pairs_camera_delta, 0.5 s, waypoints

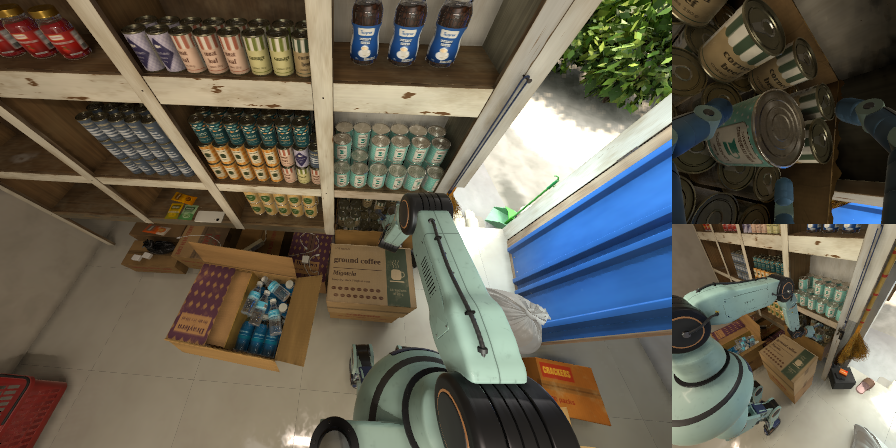R 284 -48 1081, 30 -46 84, 89 -17 -42, 93, tips 0 -54 147, 47 27 146, -47 27 147. Base. Camera 1079, 0 -53 -85

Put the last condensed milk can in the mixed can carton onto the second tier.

position x=+7 y=-12 z=+22 rotation rx=-0.1 ry=-0.1 rz=+0.0 grip=+1 thumb thumb_x=+0 thumb_y=-1 thumb_z=+0 index index_x=+0 index_y=+0 index_z=+0 middle middle_x=+0 middle_y=+0 middle_z=+0 | base forward=+0 left=+0 turn_left=+0.0
